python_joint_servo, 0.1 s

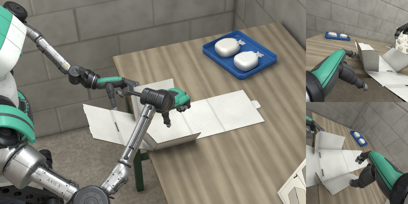R joints 65 43 -43 103 70 -70 -1, 565 -104 161, 12 11 -99, 67 72 17, 64, tips 15 8 124, 24 86 125, 7 86 125, -10 40 66, -21 39 59. L joints 65 78 -95 128 -42 -28 167, 468 139 38, 35 -75 -55, -93 -24 -26, 96, tips 15 12 123, 23 -106 124, 6 -106 125, -10 -41 66, -21 -40 59. Torso joints 230. Base. Camera 239 -1237 1253, 17 73 -66, 96 -27 -5
right.servo_j([1.132, 0.750, -0.750, 1.802, 1.225, -1.213, -0.025])
right.gripper.move(0.064)
right.move_thumb(0.015, 0.008, 0.124)
right.move_index(0.024, 0.086, 0.125)
right.move_middle(0.007, 0.086, 0.125)
right.move_ring(-0.010, 0.040, 0.066)
right.move_little(-0.021, 0.039, 0.059)
left.servo_j([1.131, 1.370, -1.665, 2.238, -0.726, -0.484, 2.910])
left.gripper.move(0.096)
left.move_thumb(0.015, 0.012, 0.123)
left.move_index(0.023, -0.106, 0.124)
left.move_middle(0.006, -0.106, 0.125)
left.move_ring(-0.010, -0.041, 0.066)
left.move_little(-0.021, -0.040, 0.059)
torso.move(0.230)
base.move(0.000, 0.000, 0.000)

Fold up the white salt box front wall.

right.servo_j([0.930, 0.958, -0.653, 2.074, 1.021, -1.068, 0.364])
right.gripper.move(0.071)
right.move_thumb(0.015, 0.004, 0.124)
right.move_index(0.024, 0.091, 0.125)
right.move_middle(0.007, 0.091, 0.125)
left.servo_j([1.131, 1.369, -1.665, 2.238, -0.726, -0.484, 2.911])
left.move_index(0.024, -0.106, 0.125)
left.move_ring(-0.010, -0.041, 0.065)
